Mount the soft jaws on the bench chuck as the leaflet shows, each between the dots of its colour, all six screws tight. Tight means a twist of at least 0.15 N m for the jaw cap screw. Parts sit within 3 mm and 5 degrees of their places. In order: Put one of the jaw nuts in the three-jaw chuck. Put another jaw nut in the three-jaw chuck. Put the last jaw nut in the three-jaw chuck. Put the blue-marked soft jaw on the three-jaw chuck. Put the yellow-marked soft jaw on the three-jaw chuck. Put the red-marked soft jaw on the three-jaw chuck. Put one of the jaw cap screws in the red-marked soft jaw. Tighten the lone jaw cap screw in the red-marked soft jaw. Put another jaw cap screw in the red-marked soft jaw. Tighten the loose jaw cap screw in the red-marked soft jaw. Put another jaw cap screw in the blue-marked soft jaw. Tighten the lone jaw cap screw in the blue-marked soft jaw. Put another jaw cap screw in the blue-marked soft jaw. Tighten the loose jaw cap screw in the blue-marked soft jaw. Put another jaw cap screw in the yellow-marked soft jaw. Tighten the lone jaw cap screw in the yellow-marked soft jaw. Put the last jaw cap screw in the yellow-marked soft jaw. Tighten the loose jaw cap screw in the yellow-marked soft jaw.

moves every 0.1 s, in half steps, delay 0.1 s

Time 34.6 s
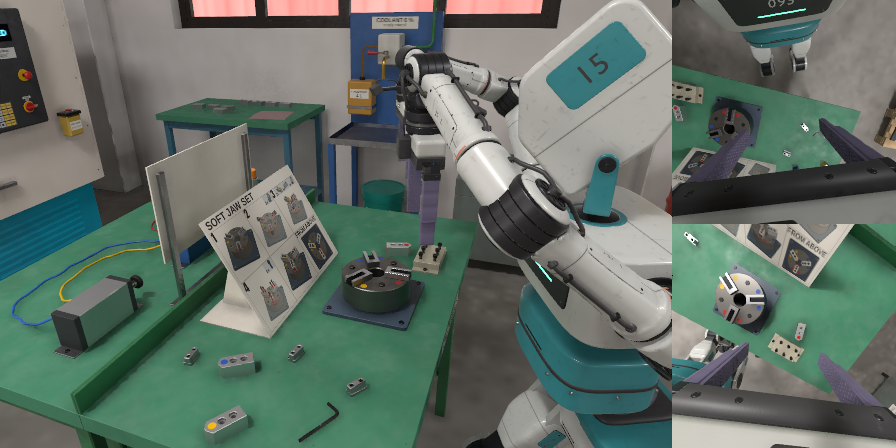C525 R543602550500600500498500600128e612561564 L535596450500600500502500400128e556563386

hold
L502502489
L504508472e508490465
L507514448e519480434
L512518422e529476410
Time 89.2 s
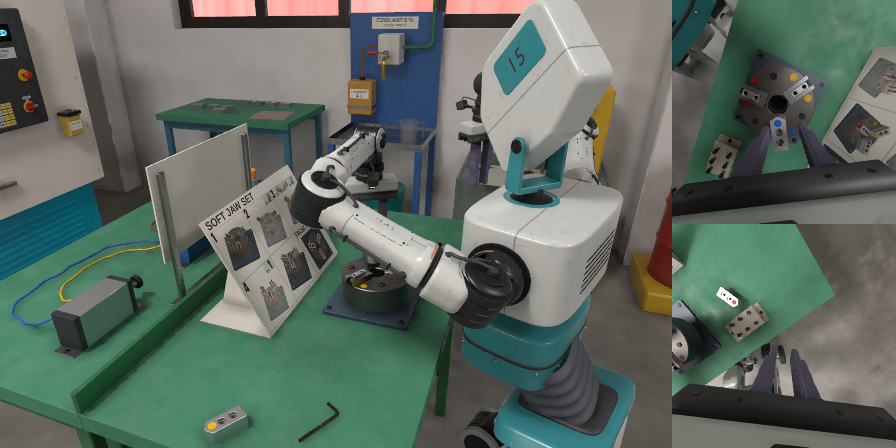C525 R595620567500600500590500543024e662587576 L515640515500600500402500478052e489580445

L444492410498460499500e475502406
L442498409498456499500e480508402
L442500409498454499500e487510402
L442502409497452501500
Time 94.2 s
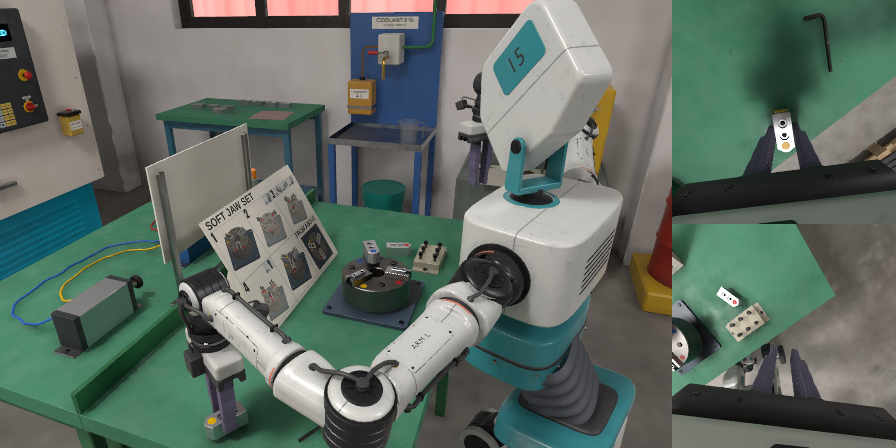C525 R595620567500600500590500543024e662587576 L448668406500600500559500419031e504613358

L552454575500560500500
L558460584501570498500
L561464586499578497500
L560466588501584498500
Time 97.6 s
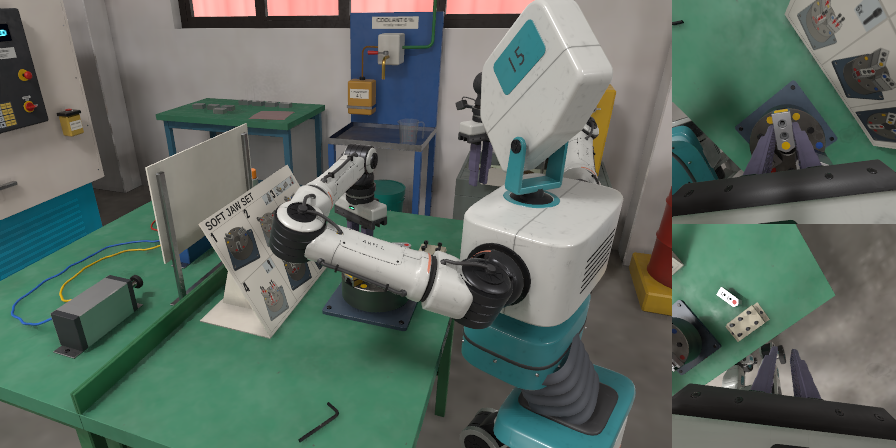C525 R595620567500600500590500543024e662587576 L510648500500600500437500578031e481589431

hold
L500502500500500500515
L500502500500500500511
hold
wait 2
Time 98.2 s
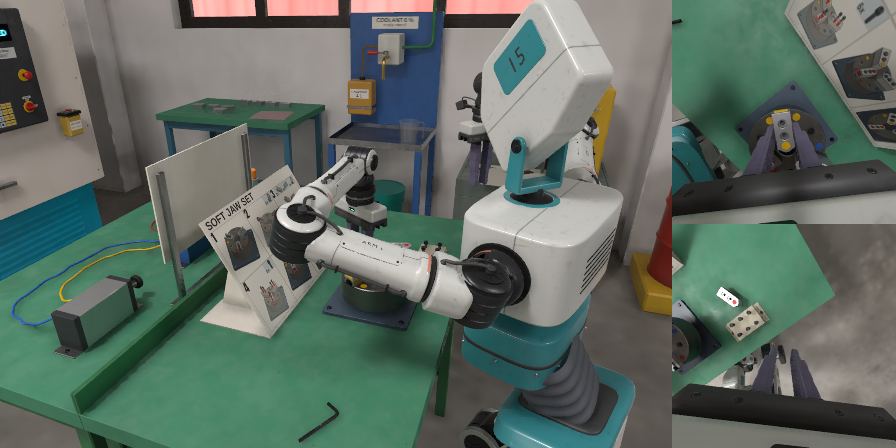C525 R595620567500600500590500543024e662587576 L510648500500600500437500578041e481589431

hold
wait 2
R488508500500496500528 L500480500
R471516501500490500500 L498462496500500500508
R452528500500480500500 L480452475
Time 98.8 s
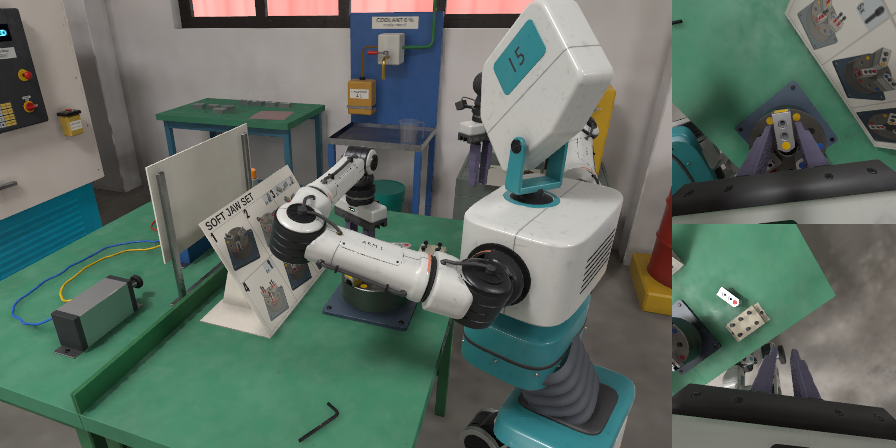C525 R594621567500600500590500545024e661587576 L510646500500600500437500578042e482589431

R437538498500470500500 L460454451e498484444
R426546498500460500500 L445462430
R419550501499452502500 L437472417
R415550500501448503500 L432482414
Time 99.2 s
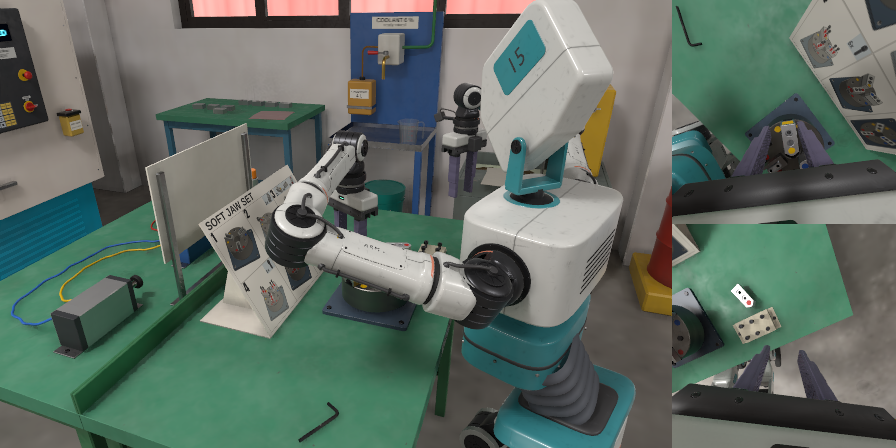C525 R579630567501600499575500566052e647586579 L501636488500600501437500578050e481587415

R415550500501446503500e431500508 L430486413
R416552498502446501500e430502505 L430486413
R416552501502446501500e427508503 L432486414
R417554500501448503500 L432488414
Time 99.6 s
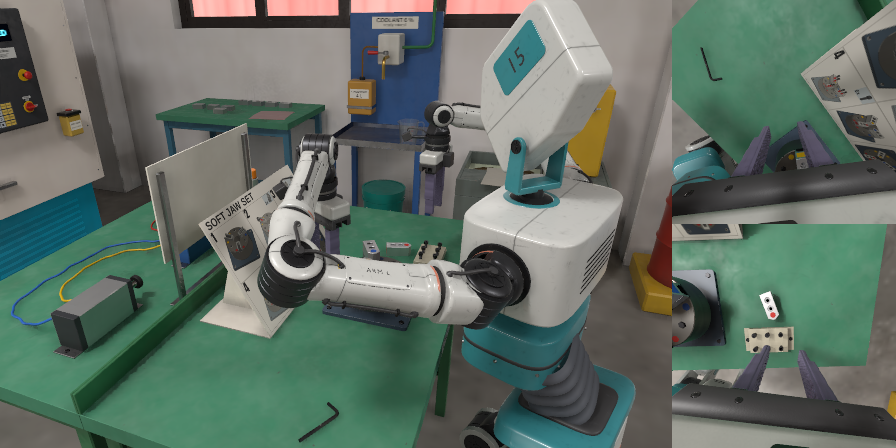C525 R561642567501600500542500591052e631587581 L486633468500600501437500578050e482592396

R420556499501452503500 L432488414
R431554501501462503500 L430486413e521512440
R444548502501472503500 L431486415e527498443
R466538502501482503500 L436488421e527494451
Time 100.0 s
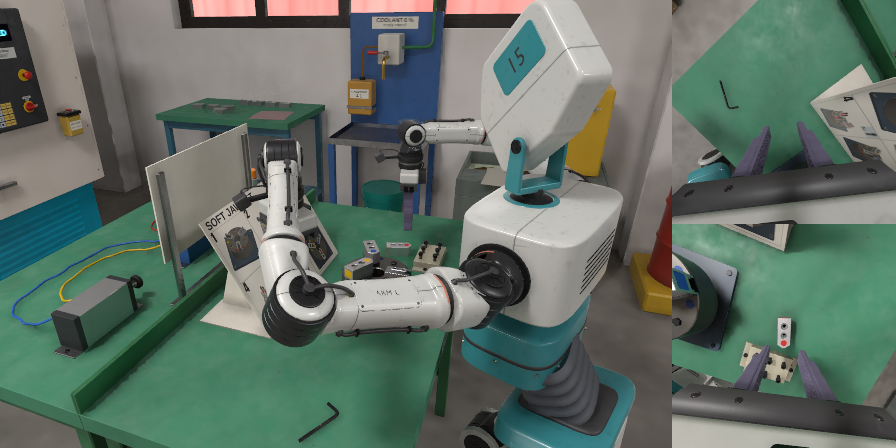C525 R546652567501600500514500599052e620591580 L473630452501600501437500578050e486596385

R484526499 L445490430e525490461
R493512500500498500500 L460492448e519488474
L474494469e511490486
L487498487
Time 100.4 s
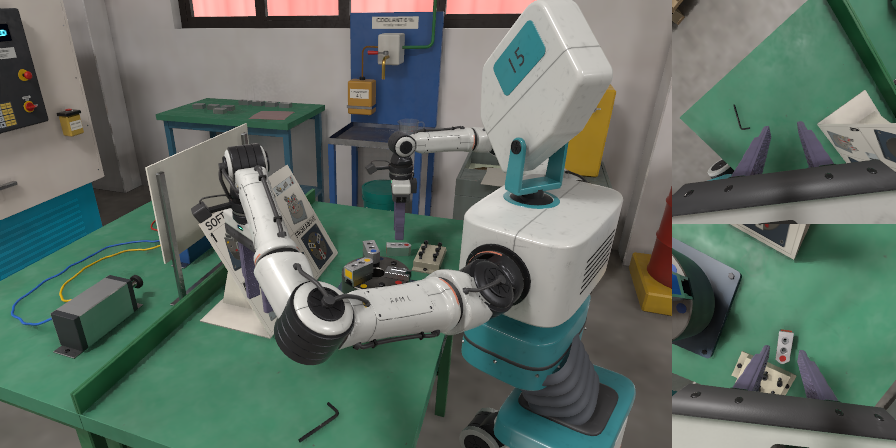C525 R541658567501600500505500600052e615593580 L461628436501600501437500578050e491594375

R502500501
L500500500
R500500500
hold
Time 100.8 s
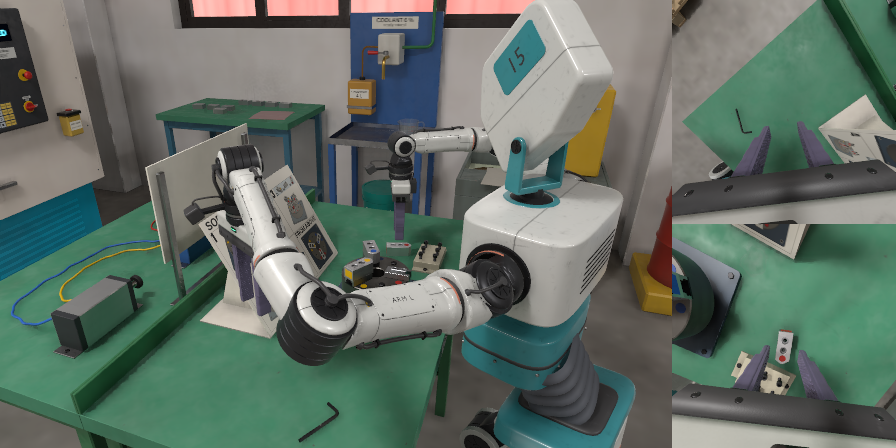C525 R541658567500600500505500600052e615593580 L460628435500600500437500578050e492593375

hold
R503516499
R503534499
R503548499
R502550501
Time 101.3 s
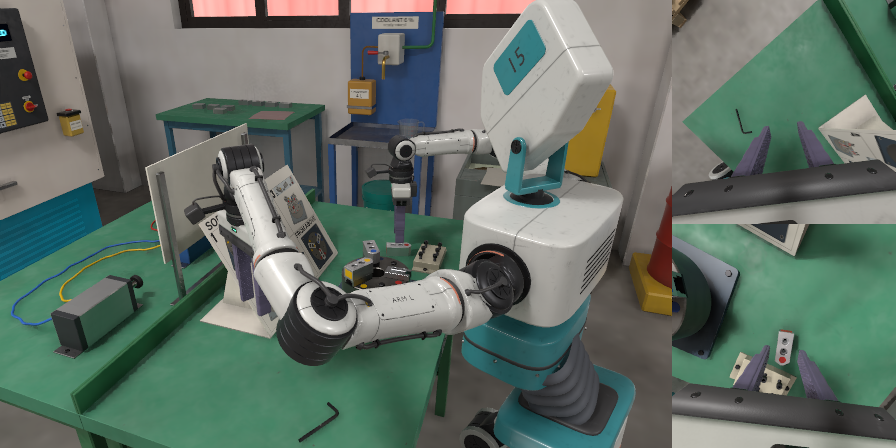C525 R541663567500600500505500600052e615596581 L460628435500600500437500578050e492593375

R502542501
R500528500
R500512500
hold
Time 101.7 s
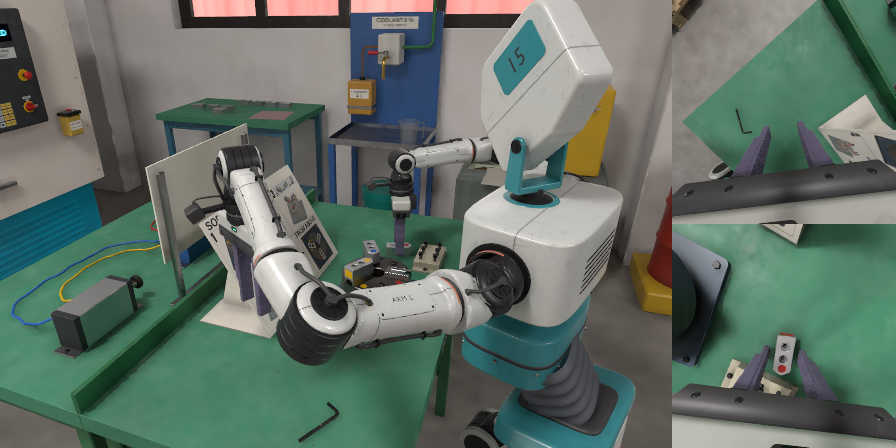C525 R542671567501600500505500600052e615599581 L460628435500600500437500578050e492593375

hold
R500500500500502500460
R500500500500502500460
R500500500500500500460
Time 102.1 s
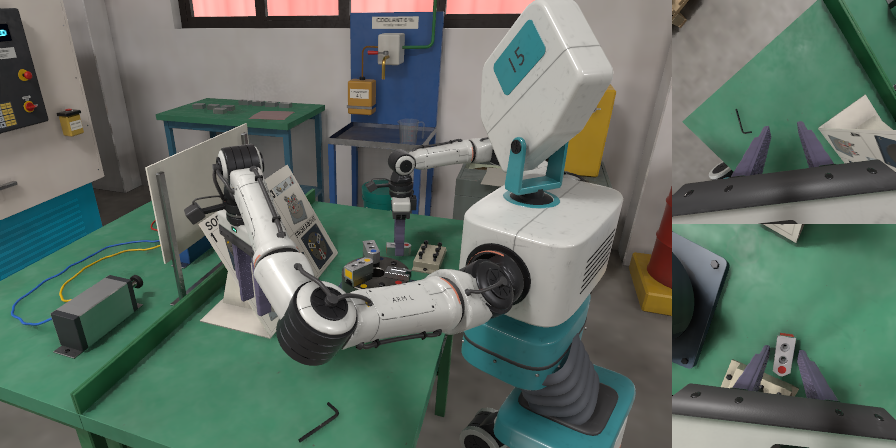C525 R542671567500600500506500600052e615600581 L460628435500600500437500578050e492593375

hold
hold
R500500500500500500465
hold
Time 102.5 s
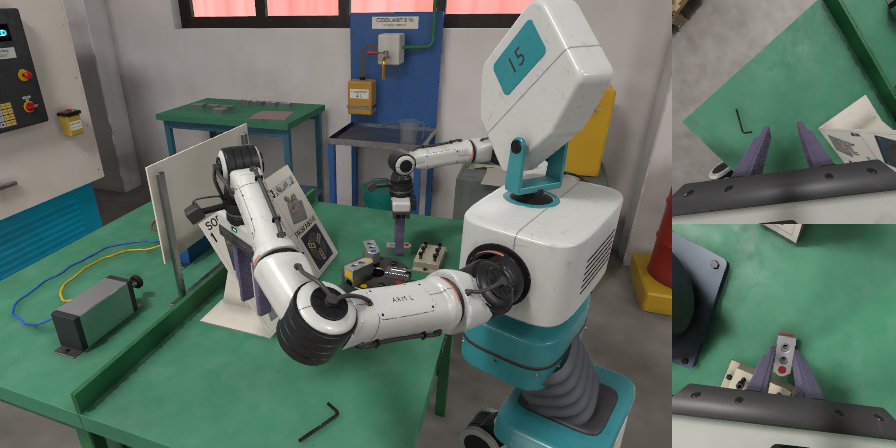C525 R542671567501600500506500600031e615600581 L460628435500600500437500578050e492593375

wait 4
R499482497
R500462493500494500500e502478497
R496440476501470503500e495466492
R492424457500442500500
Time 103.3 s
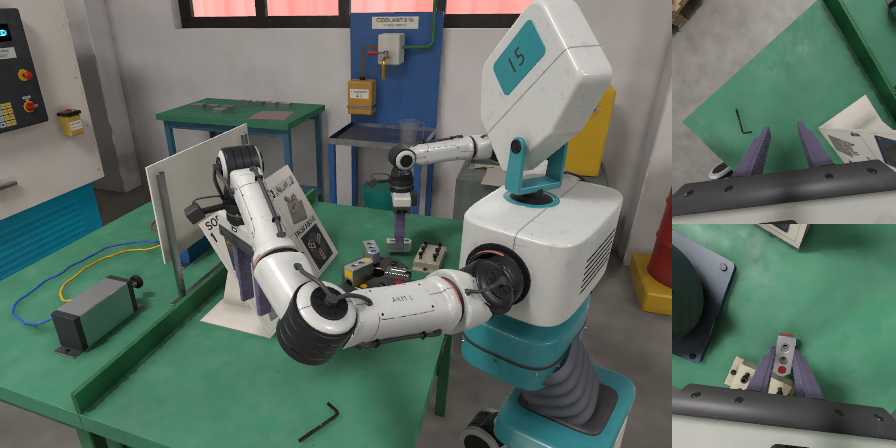C525 R541664564500600500496500600031e615596580 L460628435500600500437500578050e492593375

R490418441500420500500
R489420436500408500500
R491426435500402500500e471470482
R490432437500402500500e468470480
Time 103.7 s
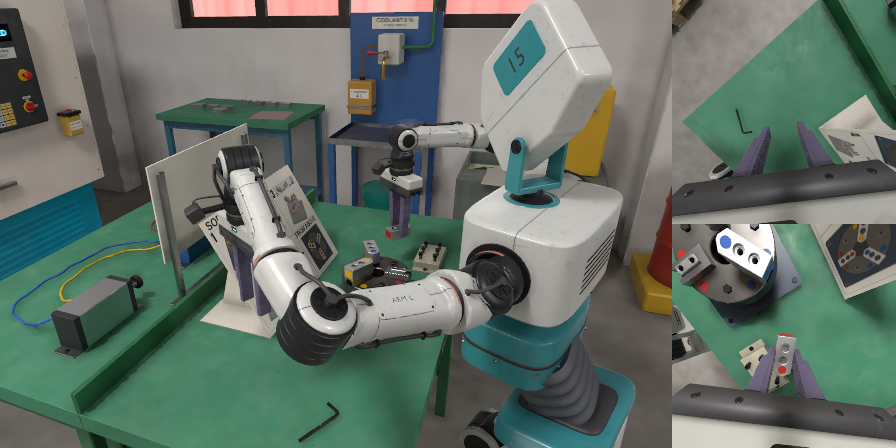C525 R539646551500600500435500576031e609589577 L460628435500600500437500578050e492593375

R489440436500402500500e466476479
R490444434500402500500e463480476
R489452431500400500500e461486475
R488458426500400500500e463472469
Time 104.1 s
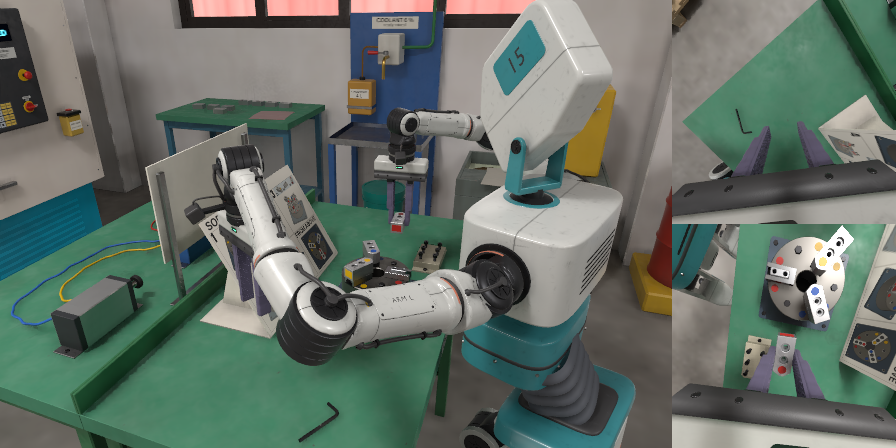C525 R538635538500600500402500521031e604585573 L460628435500600500437500578050e492593375

R487468420500402500500e463468465
R487476416498402499500e456482465
R487492409498402499500e447500464
R485510405499404502500e444510462
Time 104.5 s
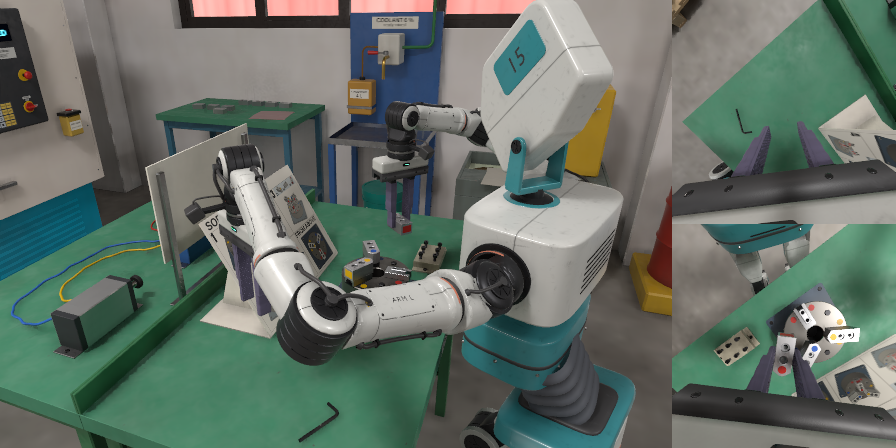C525 R535629518501600500420501440031e591580563 L460628435500600500437500578050e492593375

R487532416499414502500e449522468
R490546437497430501500e459530479
R494546465498456499500
R497534486500478500500
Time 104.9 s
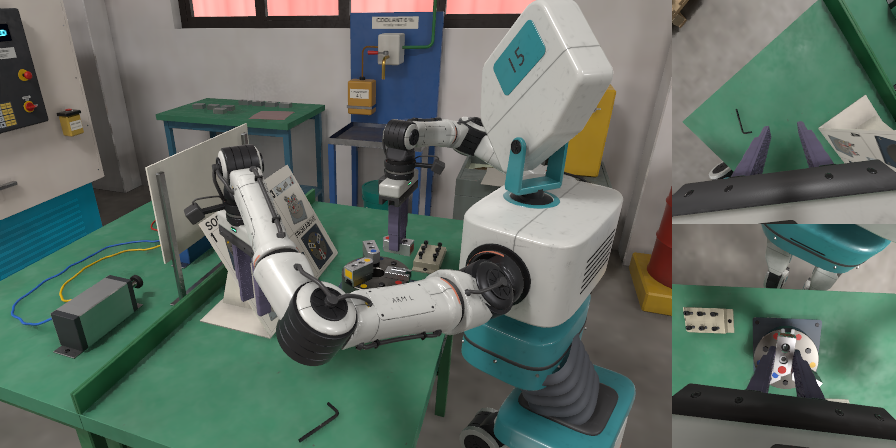C525 R533637504500600500458500409031e583584558 L460628435500600500437500578050e492593375

R499518497499492502500
hold
hold
hold
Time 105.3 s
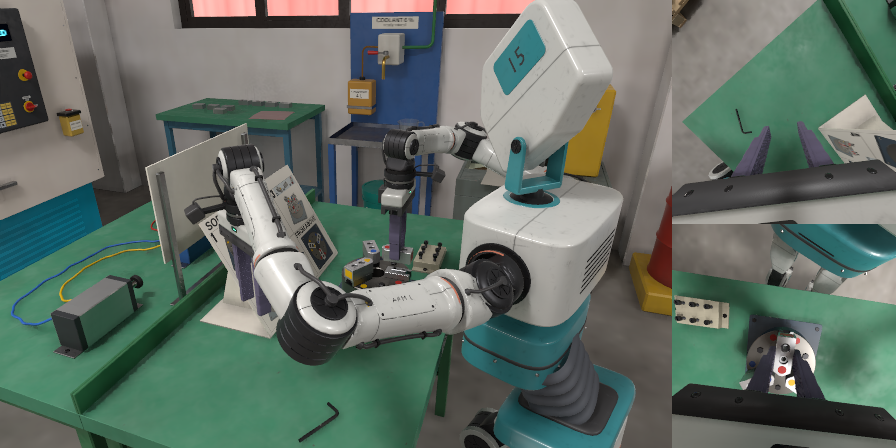C525 R532640503500600500464500407031e582587559 L460628435500600500437500578050e492593375

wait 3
R500514500
R501528498
R501530498
R500524500
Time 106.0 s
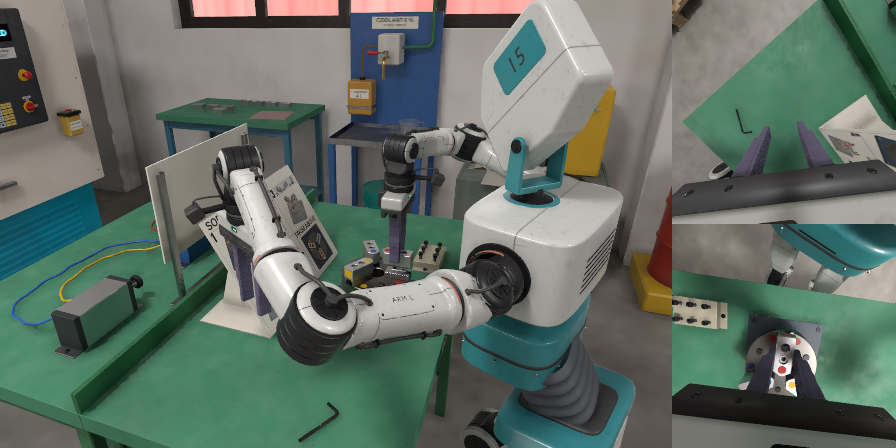C525 R532643503500600500464500407031e582589559 L460628435500600500437500578050e492593375

R500518500
R500514500
hold
hold
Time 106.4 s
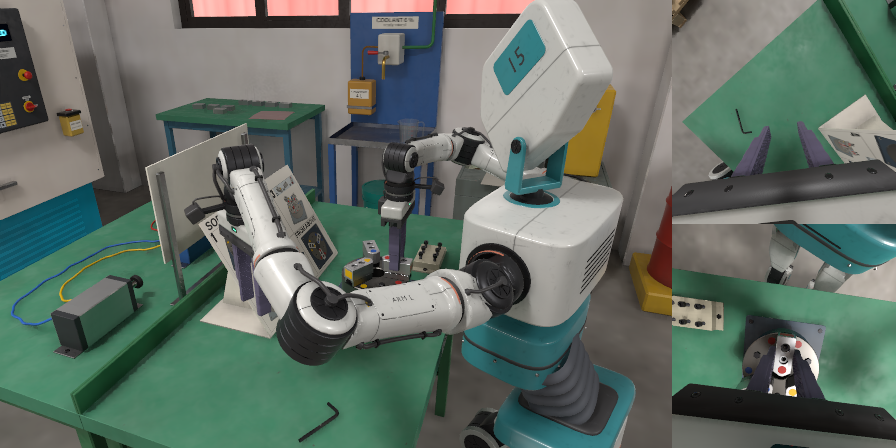C525 R532648503500600500464500407031e581591560 L460628435500600500437500578050e492593375

R500502500500498500515
R500502500500500500511
hold
hold
hold
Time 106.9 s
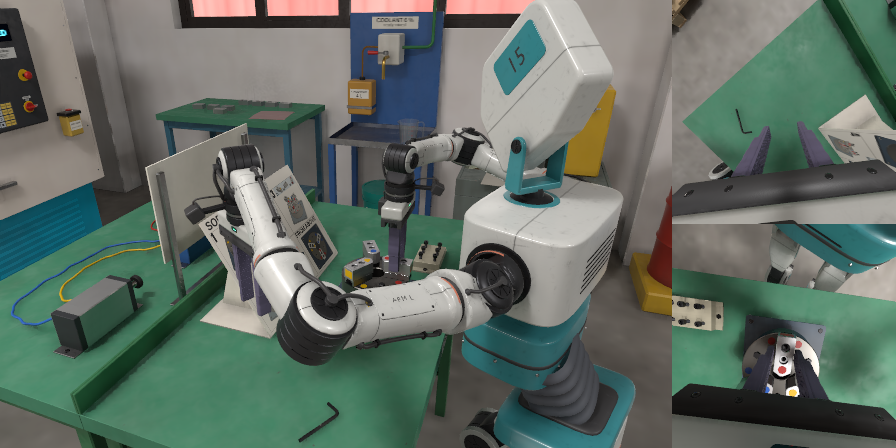C525 R532648503500600500464500407042e581591560 L460628435500600500437500578050e492593375

hold
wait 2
R500484500
R501464503500500500490
R505442508e510466495
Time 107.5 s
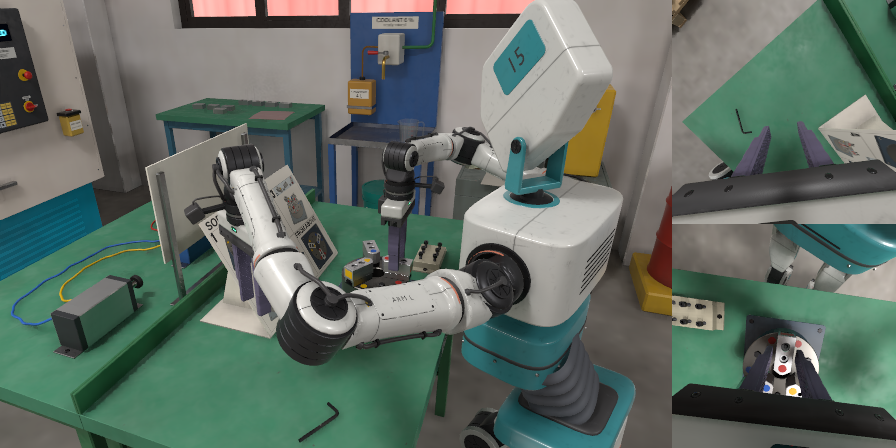C525 R532646503500600500464500407042e582591560 L460628435500600500437500578050e492593375

R510430521e522454500
R524440548e546454520
R538462574e564472541
R546494588501498498500e569500551
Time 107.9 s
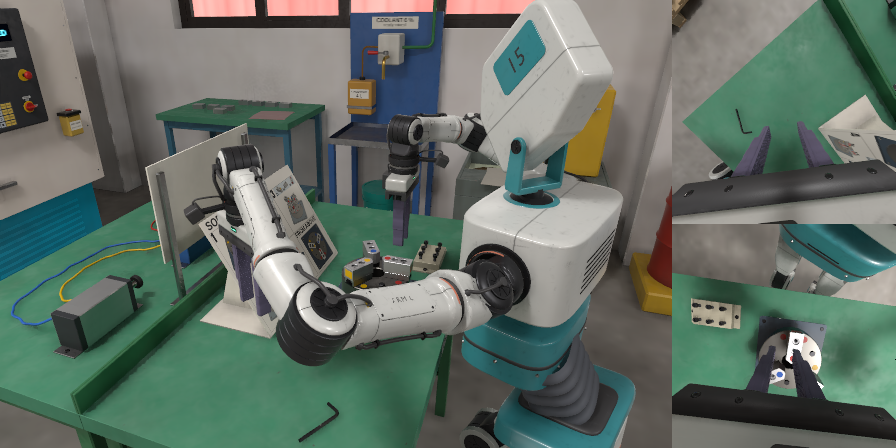C525 R536633511499600500464500407032e587582561 L460628435500600500437500578050e492593375

R546520588
R543540585
R542552579
R540560575
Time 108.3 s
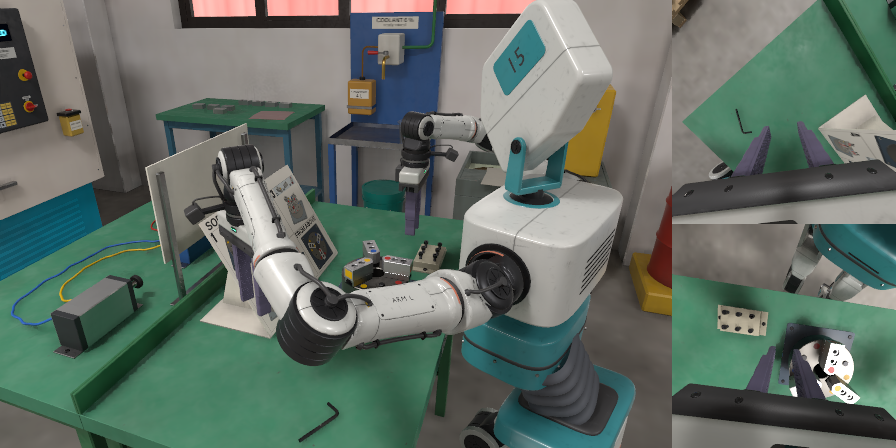C525 R546638530500600500464500407032e603586573 L460628435500600500437500578050e492593375

R536564573e568538534
R532560565
R528552553500500500500
R520538536
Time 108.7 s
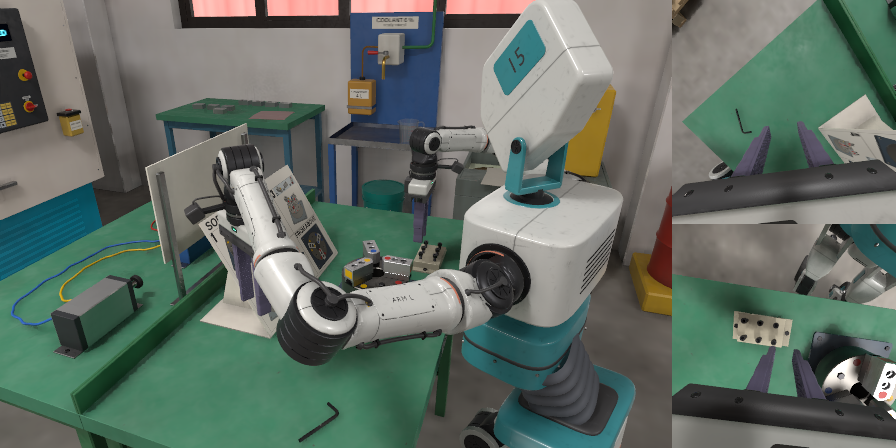C525 R553651545500600500464500407032e617595581 L460628435500600500437500578050e492593375

R513524525
R504512512
R501504503
hold
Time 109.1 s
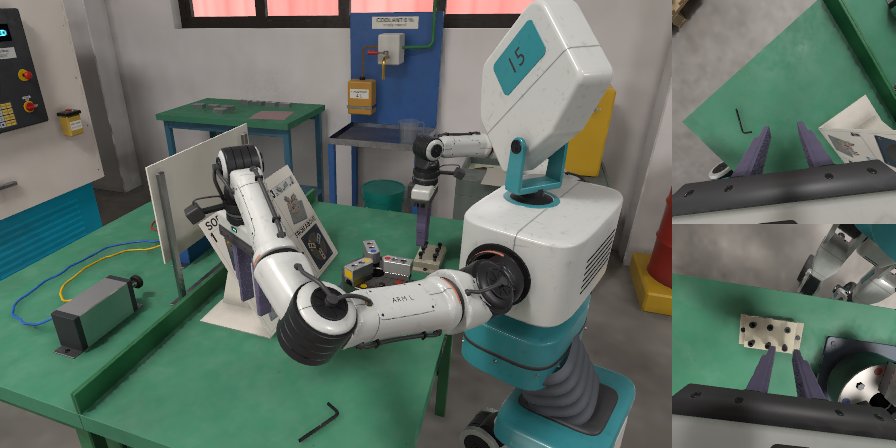C525 R555656550500600500464500407032e622599583 L460628435500600500437500578050e492593375

hold
hold
R498512499500500500492
R497524498
R498532499
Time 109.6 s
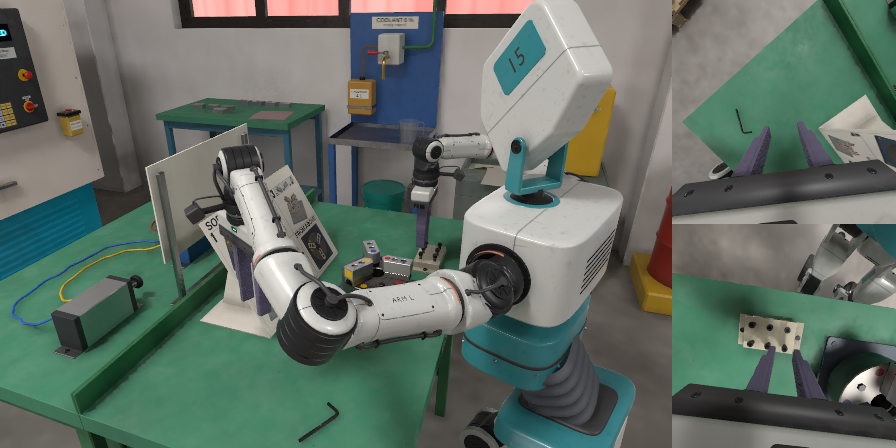C525 R555658549500600500464500407032e622600583 L460628435500600500437500578050e492593375

R501534498
R500528500
R500518500
R500510500
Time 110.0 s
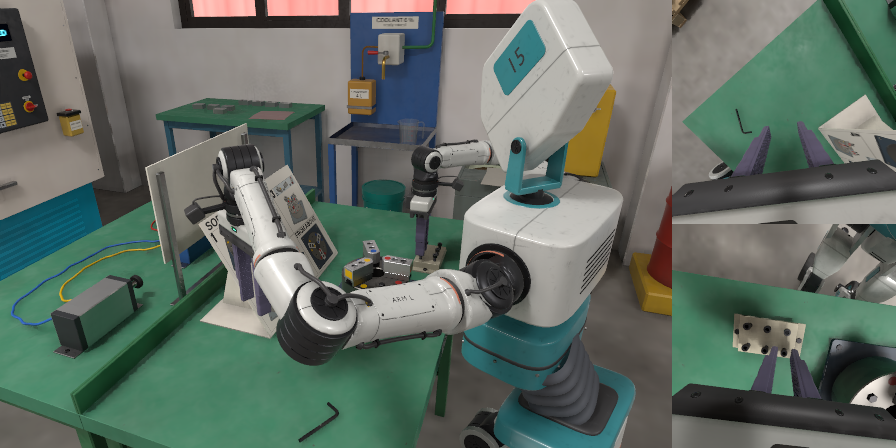C525 R555664549500600500464500407024e622603583 L460628435500600500437500578050e492593375

hold
hold
R500498500500500500476
hold
hold
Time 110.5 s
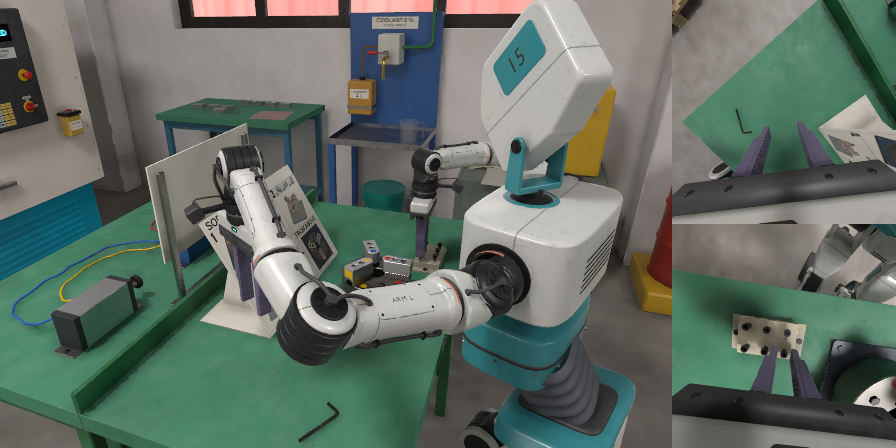C525 R555665549500600500464500407023e622604583 L460628435500600500437500578050e492593375

hold
hold
hold
R500484500
R498462499
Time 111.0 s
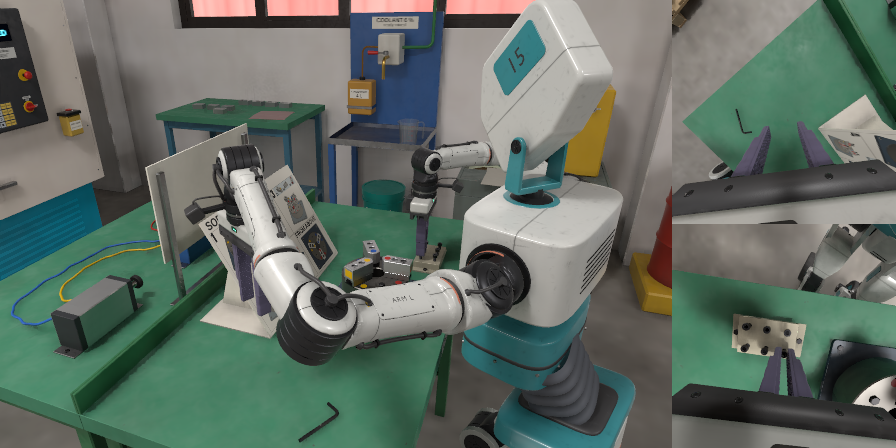C525 R555663549500600500464500407011e622603583 L460628435500600500437500578050e492593375

R495436492500494500500e490466494
R492418483500488500500e480458490
R481410467500478500500e463454484
R473414450501472498500e448450477
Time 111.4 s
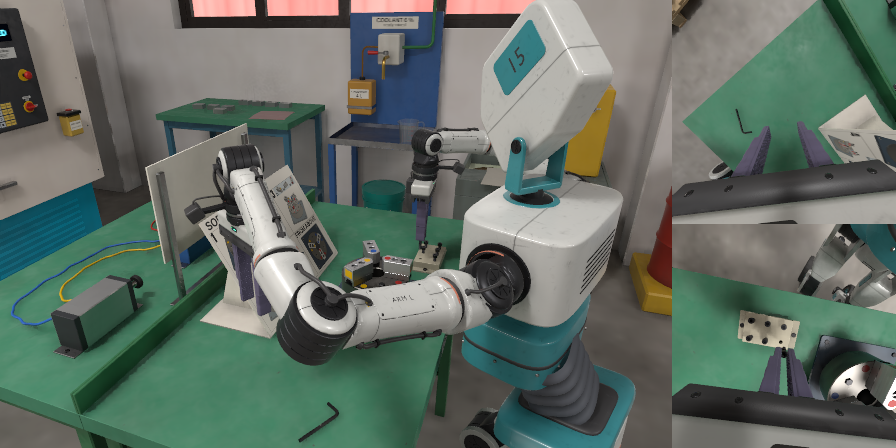C525 R554649547499600500470500404011e620597582 L460628435500600500437500578050e492593375

R467420436501468498500e437450469
R462428429500464500500e440440460
R460440422500462500500e439442454
R456450417500464500500e432458450
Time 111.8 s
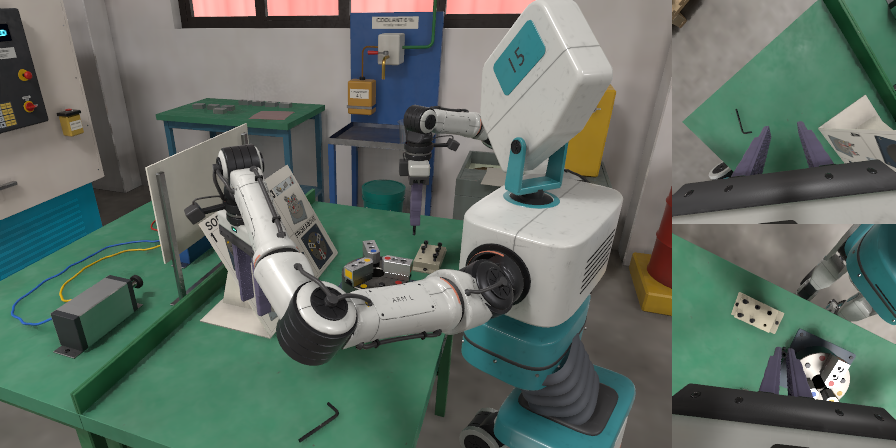C525 R546632532500600501496501400011e608585575 L460628435500600500437500578050e492593375

R450466411499464502500e427474447
R449482408497466501500e429482443
R455498414499472502500
R461514428499480502500
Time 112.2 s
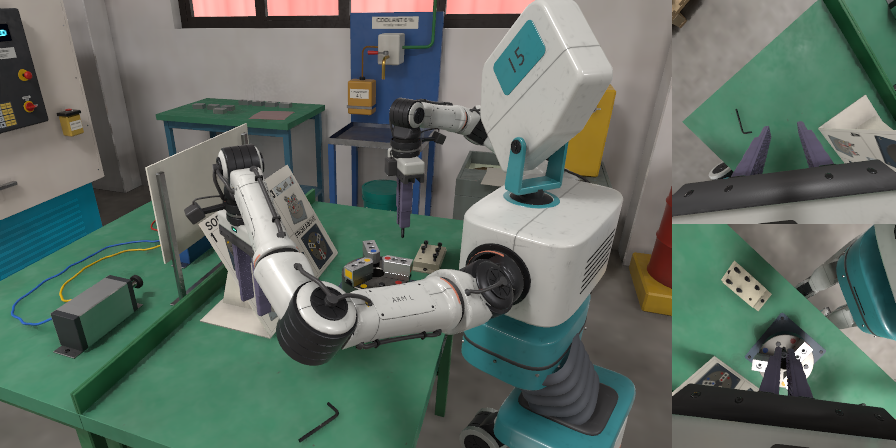C525 R536626513501600500522500402011e592578562 L460628435500600500437500578050e492593375

R473524452499488502500
R488524478499494502500
R497514493
hold
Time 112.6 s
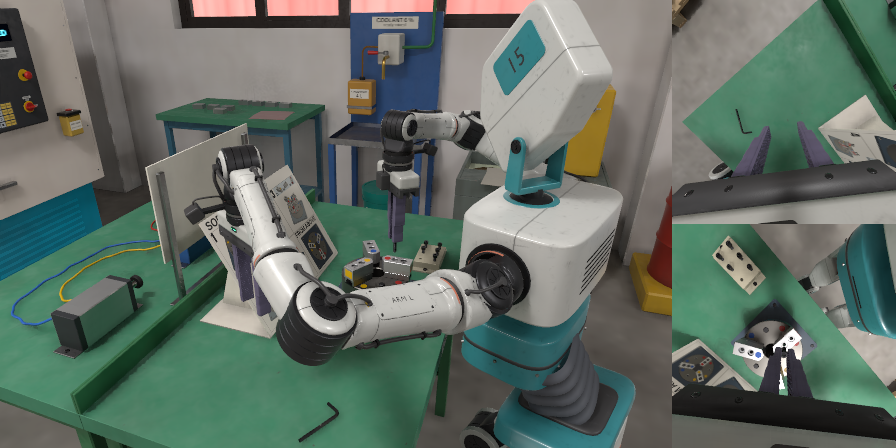C525 R531631504500600500530500405011e583580556 L460628435500600500437500578050e492593375

hold
R500500500
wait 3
R500502500
R500508500
R500510500
R502510501
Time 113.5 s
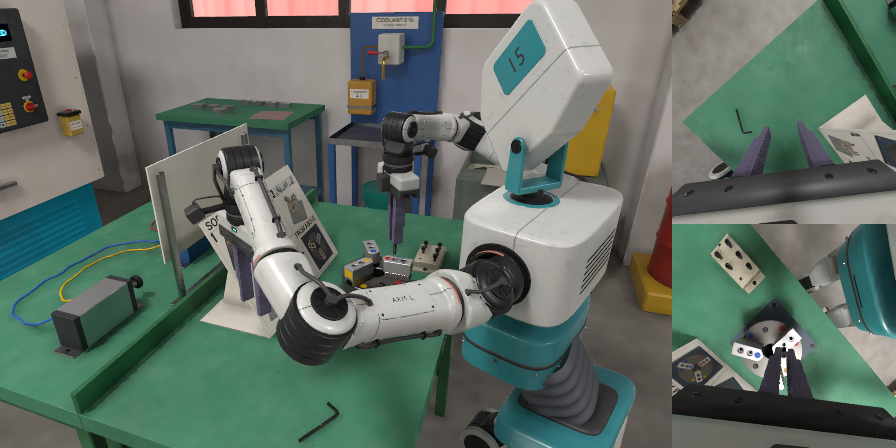C525 R531631504500600500530500405011e583580556 L460628435500600500437500578050e492593375

R502510501
R500512500
R500512500
R500512500
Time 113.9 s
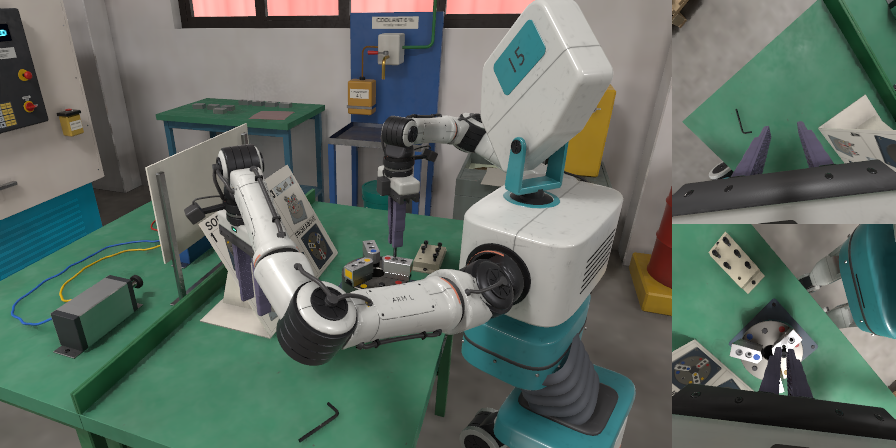C525 R531634504500600500530500405011e583582557 L460628435500600500437500578050e492593375

R500510500
R500510500e502498501
R500510500
R500510500
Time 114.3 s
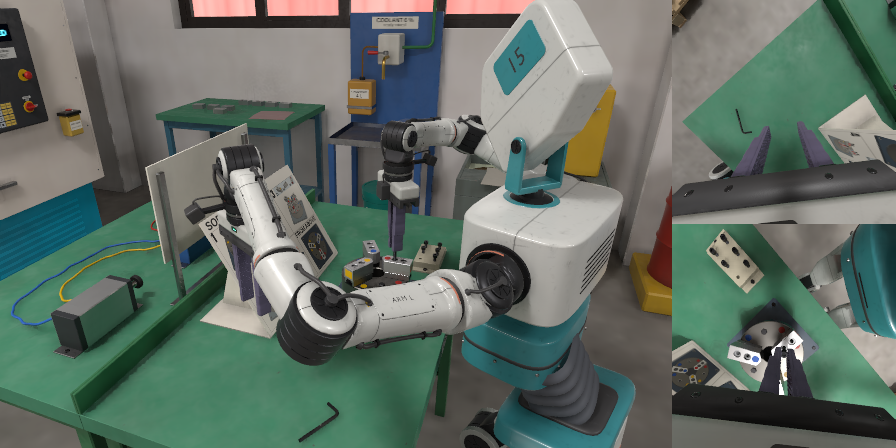C525 R531636504500600500530500405011e583582557 L460628435500600500437500578050e492593375

R500512500
R500512500
R500510500
R500510500
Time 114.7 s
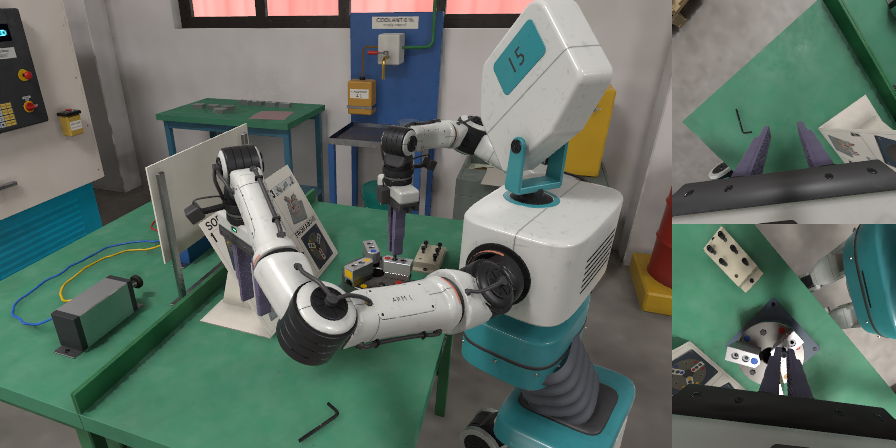C525 R531639504500600500530500405011e583583557 L460628435500600500437500578050e492593375

R500510500
R500512500
R500512500
R500510500
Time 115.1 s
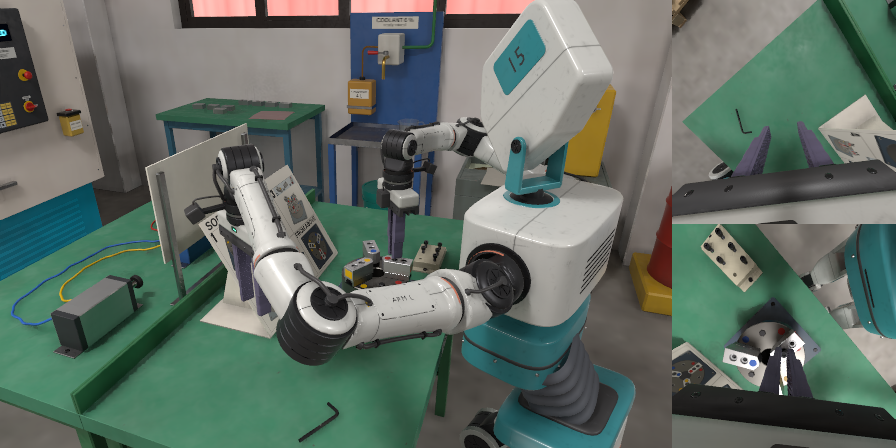C525 R531641504500600500530500405011e583585558 L460628435500600500437500578050e492593375

R500508500
R500504500
hold
hold
R500502500500544500500
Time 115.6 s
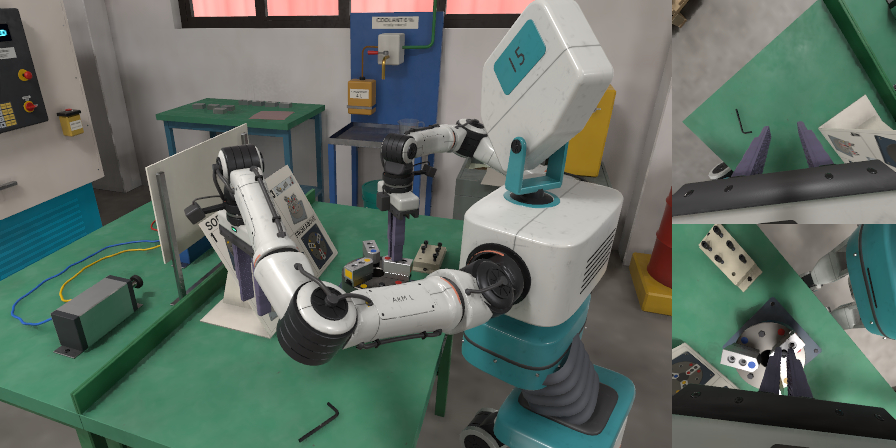C525 R532642504500600500530500405011e583585558 L460628435500600500437500578050e492593375

R500502500500588500500e508478495
R500502500500606500500
R500502500500608500500e509474494
R500502500500606500500
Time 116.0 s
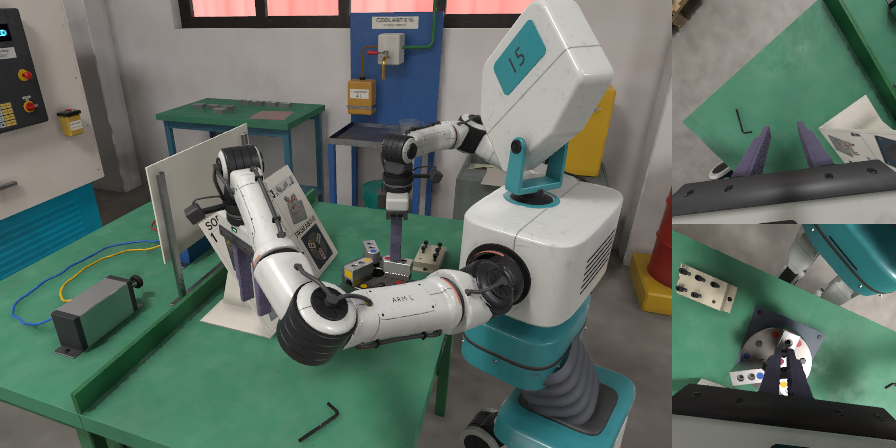C525 R532642504500600500468500405011e584580557 L460628435500600500437500578050e492593375

R500502500500606500500e508472491
R500502500500606500500
R500502500500606500500e510470488
R499502502500606500500
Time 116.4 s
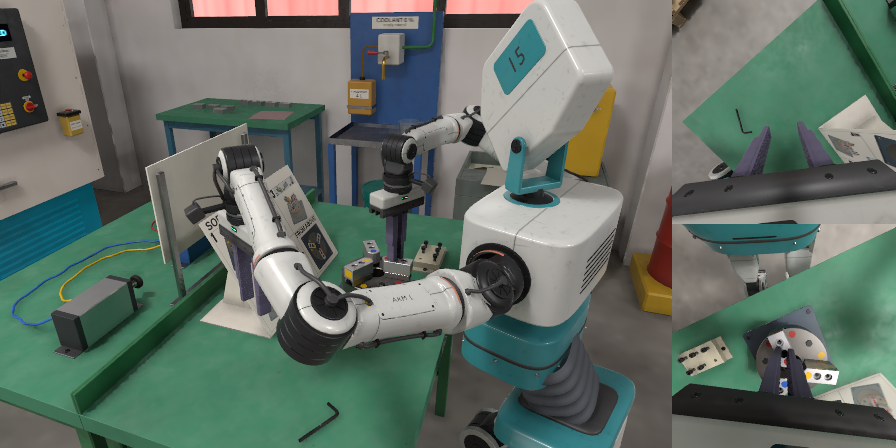C525 R531643504500600500415500448011e586576556 L460628435500600500437500578050e492593375

R499502502500606500500e510470485
R499502502500606500500
R500502500500606500500e509468482
R500502500501606498500
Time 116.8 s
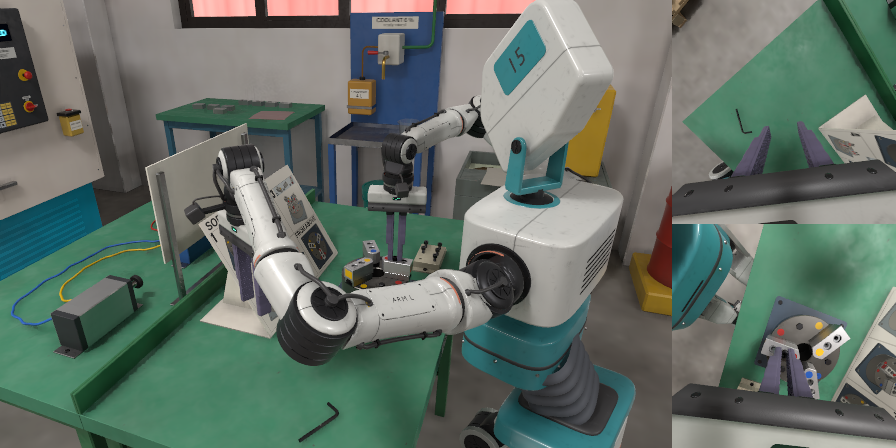C525 R531643503499600500403500525011e588570553 L460628435500600500437500578050e492593375

R500502500501606498500e511468476
R500502500500606500500
R500502500500608500500e512468474
R500502500500606500500
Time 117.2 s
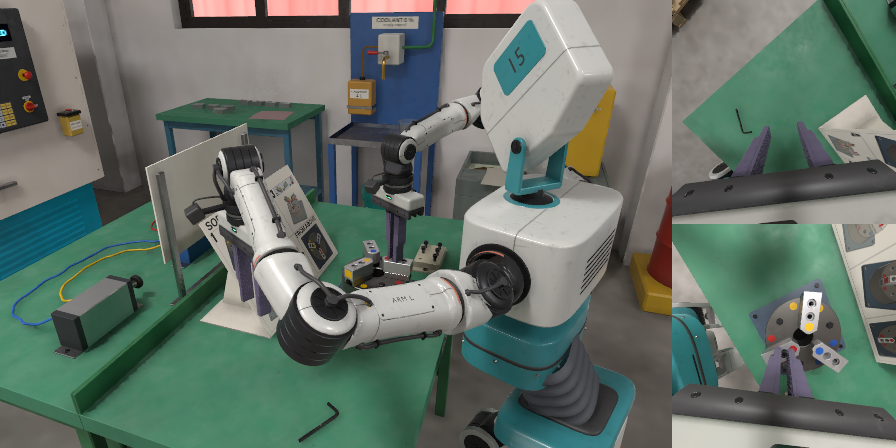C525 R531643504500600500451500587011e591563548 L460628435500600500437500578050e492594375

R500502500500606500500e512466467
R500502500500606500500
R500502500500606500500
R500502500500606500500e504484479
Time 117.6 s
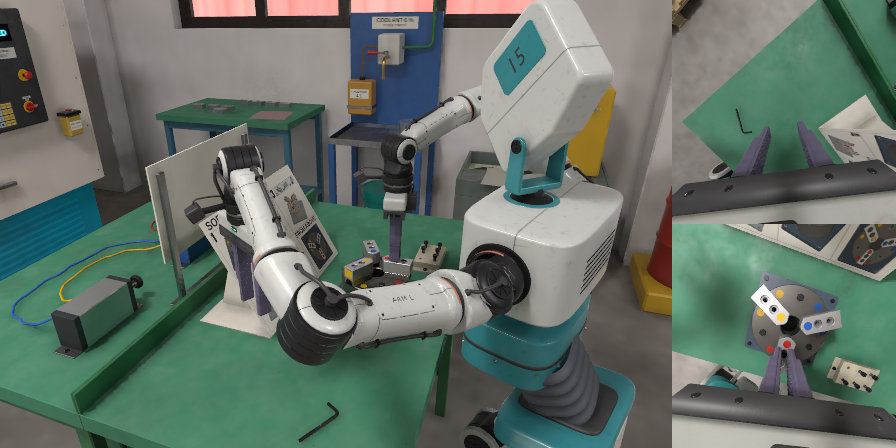C525 R531643504500600500539500592011e594554540 L460628435500600500437500578050e492593375

R500502500500606500500e501494491
R500502500500606500500e498504503
R500502500500606500500e497504505
R500502500498606499500e500500500
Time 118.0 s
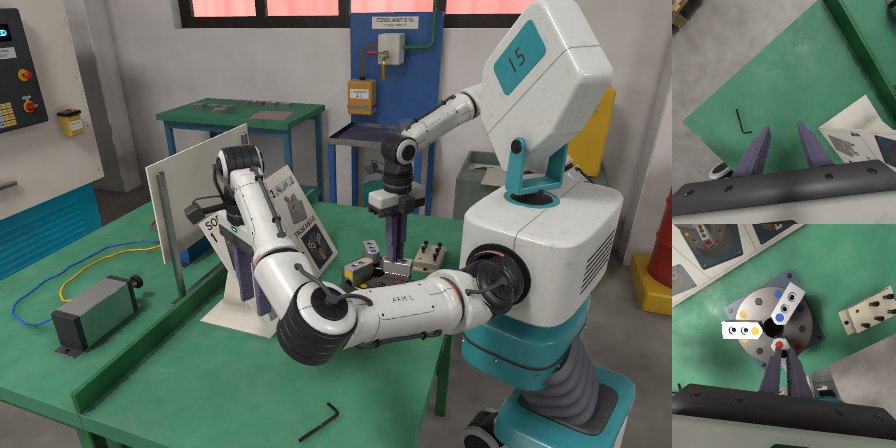C525 R531643504500600500593500536011e594554540 L460628435500600500437500578050e492593375

R500502500500598500514e500500500
R500502500500562500511
R500502500500522500500
R498500499
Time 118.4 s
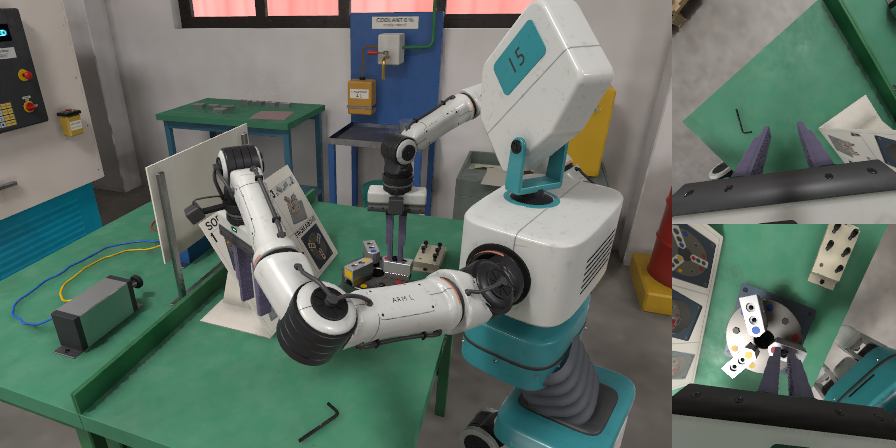C525 R531643504500600500598500479025e594554539 L460628435500600500437500578050e492593375

R498498499500492500500
R500498500500452500500
R500500500500412500500
R500502500500394500500e488532533
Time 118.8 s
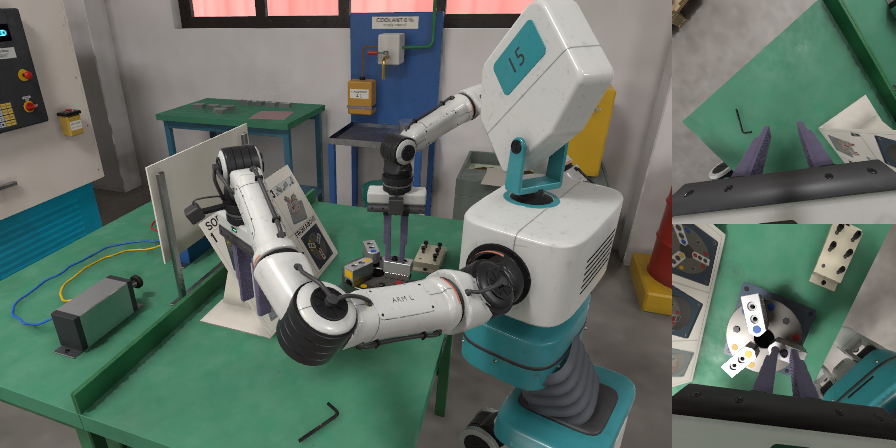C525 R531643503500600500600500493022e593555541 L460628435500600500437500578050e492593375

R500500500500390500500
R500500500500390500500e489532529
R500500500500390500500
R500500500500390500500e488532523
